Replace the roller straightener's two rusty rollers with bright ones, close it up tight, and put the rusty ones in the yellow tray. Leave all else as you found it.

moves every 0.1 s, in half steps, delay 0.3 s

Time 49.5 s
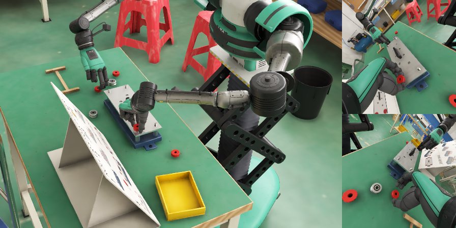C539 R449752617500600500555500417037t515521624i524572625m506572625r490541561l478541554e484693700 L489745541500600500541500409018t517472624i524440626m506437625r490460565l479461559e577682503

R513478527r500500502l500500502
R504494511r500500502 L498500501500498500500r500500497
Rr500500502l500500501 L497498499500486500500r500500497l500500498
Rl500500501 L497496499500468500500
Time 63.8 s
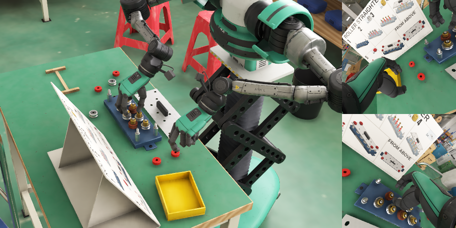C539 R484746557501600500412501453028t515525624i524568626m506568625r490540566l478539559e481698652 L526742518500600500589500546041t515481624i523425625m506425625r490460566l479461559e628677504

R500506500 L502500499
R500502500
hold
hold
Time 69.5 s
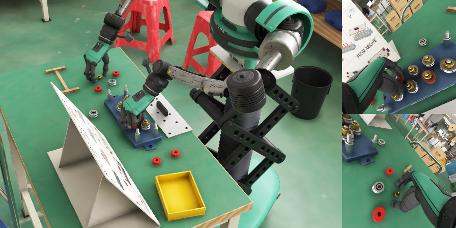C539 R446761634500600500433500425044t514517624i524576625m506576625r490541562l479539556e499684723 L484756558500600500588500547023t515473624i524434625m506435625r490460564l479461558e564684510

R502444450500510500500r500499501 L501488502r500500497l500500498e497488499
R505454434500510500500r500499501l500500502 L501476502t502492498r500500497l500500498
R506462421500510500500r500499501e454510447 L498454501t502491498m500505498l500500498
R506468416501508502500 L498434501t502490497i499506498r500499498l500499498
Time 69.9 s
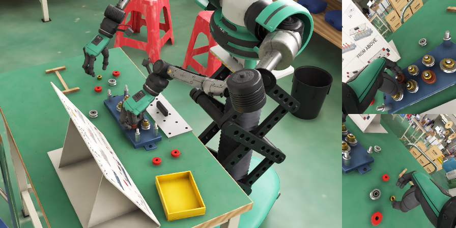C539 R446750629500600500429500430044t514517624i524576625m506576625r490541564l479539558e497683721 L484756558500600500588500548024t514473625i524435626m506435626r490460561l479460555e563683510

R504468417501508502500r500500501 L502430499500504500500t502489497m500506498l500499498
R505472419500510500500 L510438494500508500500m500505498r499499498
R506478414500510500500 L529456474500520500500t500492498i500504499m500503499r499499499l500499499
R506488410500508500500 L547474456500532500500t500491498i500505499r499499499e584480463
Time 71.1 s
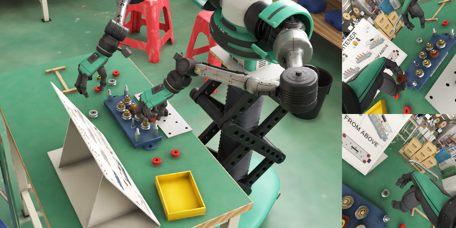C539 R449742578500600501416501445044t514517624i524576625m506576625r490540566l478539560e477692676 L503737541500600500600500504023t515473624i523435626m507436625r490457556l478458551e602674499

R499524503 L556516451500538500500
L555520449500538500500
L554522451500538500500
L552522452500538500500
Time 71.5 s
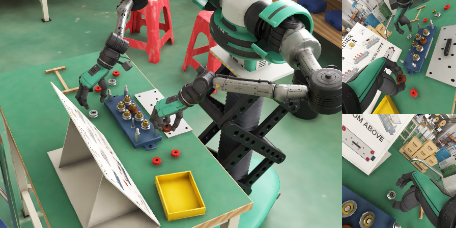C539 R449751577500600500416500446044t514517624i524576625m506576625r490540566l478539560e478696676 L515739531500600500597500477023t515473624i523435626m507436625r490457556l478458551e620676501

L552520452499540498500
L552518452499540498500
L553518449500538500500
L555518449500538500500
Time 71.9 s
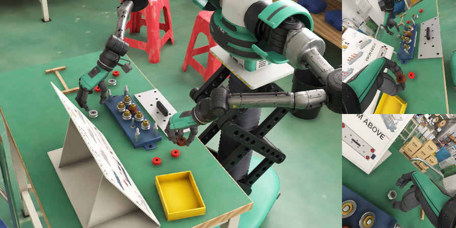C539 R449752577500600500416500445044t514517624i524576625m506576625r490540566l478539560e479696676 L526744521499600500587501451023t515473624i523435626m507436625r490457556l478458551e629677504

L554516451499538498500
L550516457499538498500
L538524466499538498500
L526534477499540498500
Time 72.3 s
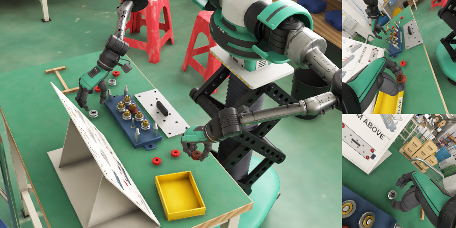C539 R449752577500600500416500445044t514517624i524576625m506576625r490540566l478539560e478696676 L538748510499600500570501429023t515473624i523435626m507436625r490457556l478458551e632677506

R500500500 L510540488499540498500
L502544495500536500500
L499540498500526500500
L500532500499516498500e473498491
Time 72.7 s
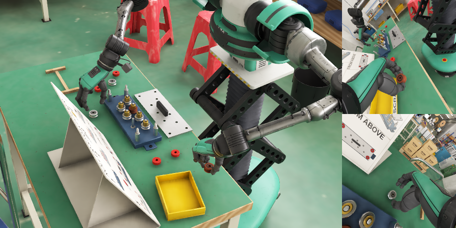C539 R449752577500600500416500445044t514517624i524576625m506576625r490540566l478539560e478696676 L546754504500600500547500412023t515473624i523435626m507436625r490457556l478458551e627678504

L500516500
L500504500498502501500
hold
hold
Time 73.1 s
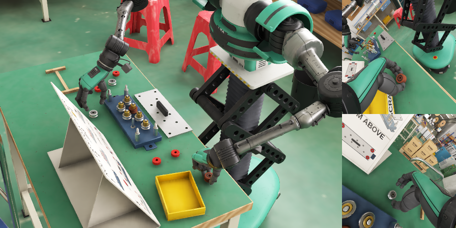C539 R449752577500600500416500445044t514517624i524576625m506576625r490540566l478539560e479696676 L545762503500600500532500405023t515473624i523435626m507436625r490457556l478458551e621678502

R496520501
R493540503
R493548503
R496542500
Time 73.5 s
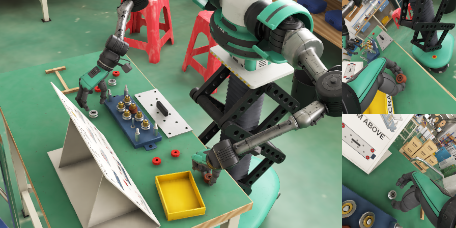C539 R449752577500600500416500445044t514517624i524576625m506576625r490540566l478539560e479696676 L545762503500600500531500405023t515473624i523435626m507436625r490457556l478458551e621678502

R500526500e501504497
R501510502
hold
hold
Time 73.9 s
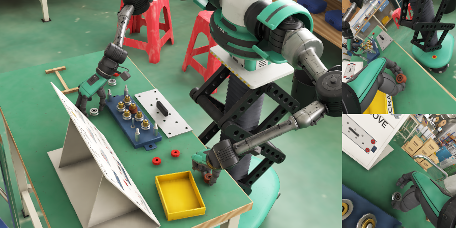C539 R448762577500600500416500445044t514517624i524576625m506576625r490540566l478539560e480699675 L545762503500600500531500405023t515473624i523435626m507436625r490457556l478458551e621678502

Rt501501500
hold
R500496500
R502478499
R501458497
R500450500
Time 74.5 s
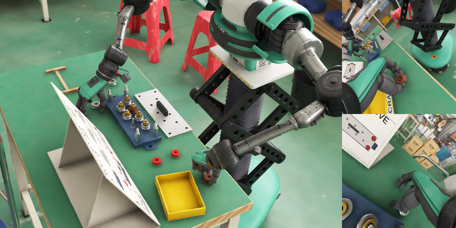C539 R448762577500600500416500445044t515517624i524576625m506576625r490540566l478539560e480699675 L545762503500600500531500405023t515473624i523435626m507436625r490457556l478458551e621678502

R499456503 Li500507498
R500474500
R499492498
hold
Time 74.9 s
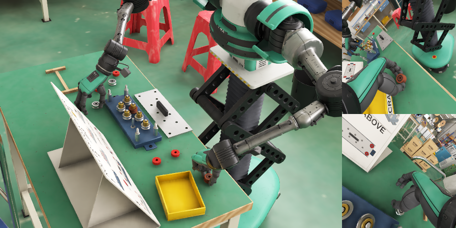C539 R448754577500600500416500446044t515518624i524576625m506576625r490540566l478539560e479696676 L545762503500600500531500405023t515473624i523435626m507436625r490457556l478458551e621678502

hold
hold
R500498506500486500500 Lt501492499i499504499m500503499
R501498515500472500500 L502498499t500497500i500502500m500501500
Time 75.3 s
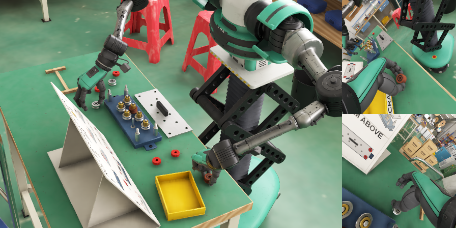C539 R448752577500600500416500445044t515518624i524576625m506576625r490540566l478539560e479696676 L545762503500600500531500405023t515473624i524435625m507436625r490457556l478458551e621678502

R501498519500466500500 Lt500501500i500499500m500499500
R503498518500464500500 L500500500i500499500m500499500
R500498517500466500500e501484532 L500500500t500502500i500498500m500498500
R499500515500466500500 Lt500502500i500497500m500497500
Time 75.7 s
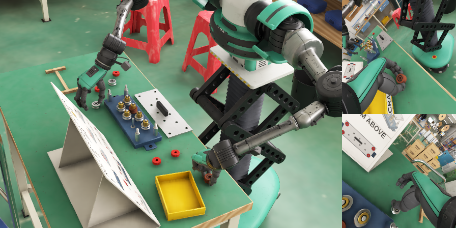C539 R448752579500600500424500435044t515518624i524576625m506576625r490540566l478539560e479695681 L546762503500600500531500405024t515474625i524435626m507435625r490457556l478458551e621678502

R501500515499466498500 L499500498t500505500i500492500m500493500r500501501l500501501
R502500516499466498500 L499496498500502500500t500506500i500490500m500492500r500500503l500500503
R501500519500466500500 L500478500500512500500t501504500i499490500r500501504l500501504
R501500519500466500500 L497458503500524500500i499496500r500503504
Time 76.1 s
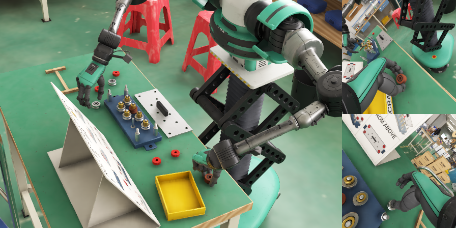C539 R448752582500600500443500418044t515518624i524576625m506576625r490540566l478539560e479692686 L546762503500600500531500405029t514477624i524433626m507433625r490457556l478458551e621678502

R503500518500466500500 L492446514500534500500i500501500r500502505l501503504
R505500518500466500500 L488446524500536500500r500501505l501502503
R503500518499466498500 L477454541499536498500i500502500l501501503
R500498517499468498500 L468464557499538498500r500500502
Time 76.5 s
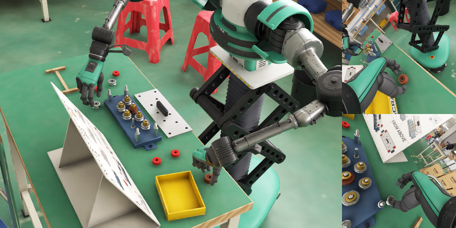C539 R449752586500600500466500406044t515518624i524576625m506576625r490540566l478539560e480691690 L545756503500600500520500402042t515481624i523423626m507426625r490460561l478459555e619677501

R500500511500480500500 L460468569502538499500r500500502l500500502e445488491
L458472574502536499500r500500501e441486493
L465476565500530500500e445488496
L476484550500524500500
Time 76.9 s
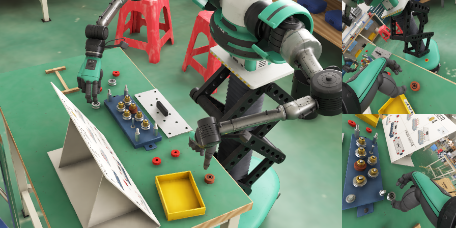C539 R449752590500600500488500401044t515518624i524576625m506576625r490540566l478539560e481692691 L540747513500600499492499400041t515482624i524425626m507425625r490460565l479461559e611676500

L487490527500514500500
R500500500
L500500500
hold
